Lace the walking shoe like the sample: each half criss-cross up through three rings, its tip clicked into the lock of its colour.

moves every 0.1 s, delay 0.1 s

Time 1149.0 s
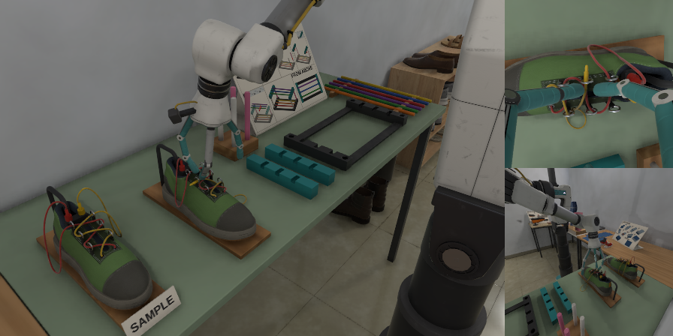C533 R474626435483597515484483597075t500487699i511506700m407553696e553518477

R493496493504510494500
R494498493503509495500e479496487
R494500492502506496500
R494503492
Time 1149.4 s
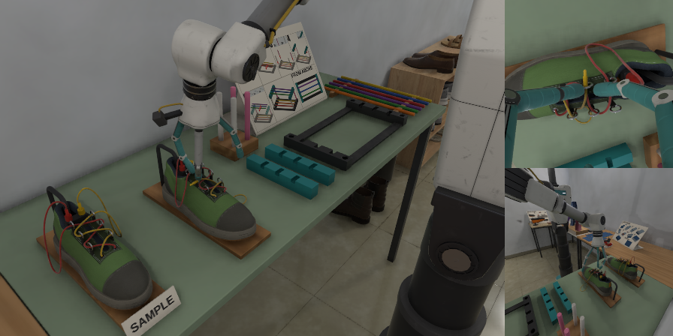C533 R473626434491598520494480598075t500487699i511506700m407553696e545517473

R494505491501502499500
R495505493
R496504494
R497504496
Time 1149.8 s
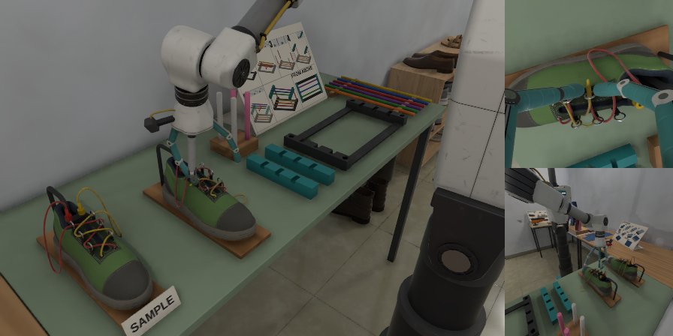C533 R471627432493598521496479598075t500487699i511506700m407553696e541518469

R498506498
R499507499
R499507500
R500506500
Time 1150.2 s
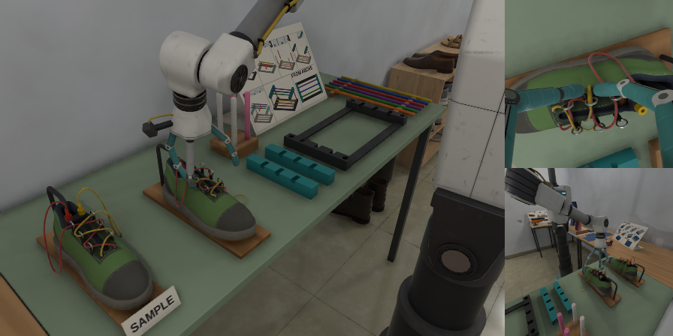C533 R470629431493598521496479598075t500487699i511506700m407553696e540519469

R500505500
R500503500
R500502500
hold
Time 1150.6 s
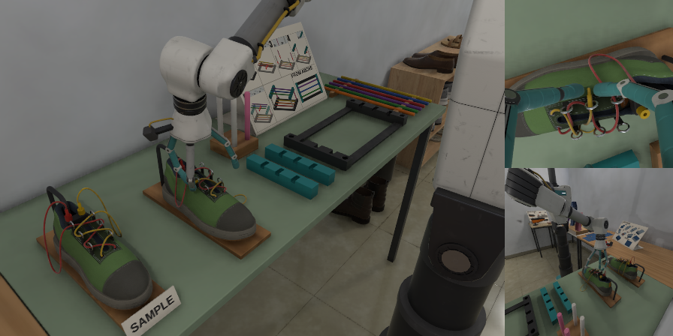C533 R470631432493598521496479598075t500487699i511506700m407553696e540521469

hold
hold
hold
R500498498
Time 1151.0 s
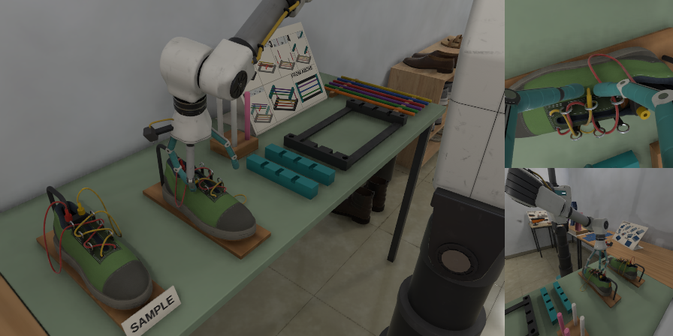C533 R470632432493598521496479598075t500487699i511506700m407553696e540521469

hold
hold
hold
Rt500501501i498499501
